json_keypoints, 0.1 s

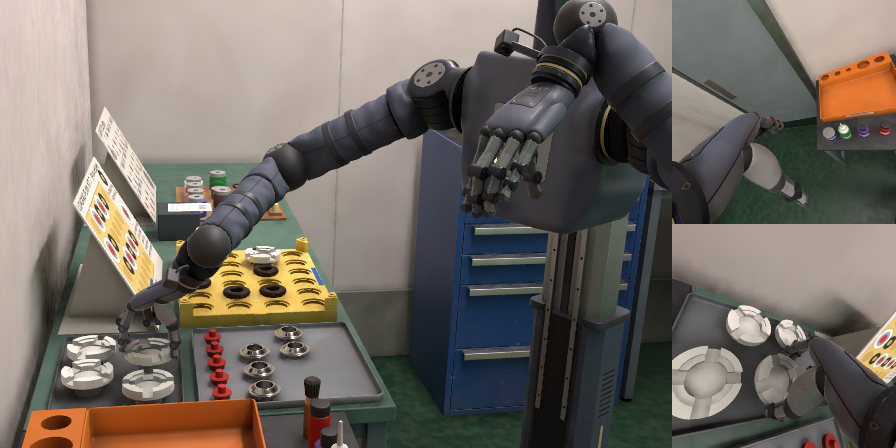R 594 -387 878, 0 -1 -100, 54 -84 1, 78, tips 16 2 125, 24 95 126, 6 95 125, -10 40 59, -21 40 54. L 468 250 1272, 0 0 -100, -100 0 0, 96, tips 15 12 123, 21 -106 124, 4 -106 125, -13 -107 122, -28 -104 102. Base. Camera 1276 875 1524, -63 -72 -28, -76 65 3
{"right": {"points": [593.8, -386.5, 997.7, 567.9, -345.7, 877.3, 620.7, -428.7, 878.1], "thumb": [15.5, 1.6, 124.6], "index": [23.5, 95.2, 126.2], "middle": [6.2, 94.7, 125.4], "ring": [-9.6, 39.9, 59.1], "little": [-21.1, 39.8, 53.7]}, "left": {"points": [468.5, 249.6, 1391.9, 410.4, 249.6, 1272.0, 526.4, 249.7, 1271.9], "thumb": [15.1, 12.0, 123.1], "index": [21.1, -105.7, 124.2], "middle": [4.0, -106.2, 125.3], "ring": [-12.5, -106.9, 121.5], "little": [-28.1, -104.4, 102.2]}, "base": [0.0, 0.0, 0.000]}

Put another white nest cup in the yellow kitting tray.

{"right": {"points": [568.6, -399.3, 1015.5, 546.8, -364.6, 895.3, 591.6, -435.1, 895.8], "thumb": [15.4, 12.9, 125.0], "index": [23.8, 92.3, 127.1], "middle": [6.2, 86.4, 125.2], "ring": [-9.6, 41.0, 56.8], "little": [-20.9, 40.2, 52.3]}, "left": {"points": [467.8, 249.7, 1392.2, 409.7, 249.7, 1272.2, 525.7, 249.7, 1272.2]}, "base": [0.1, 0.0, 0.000]}
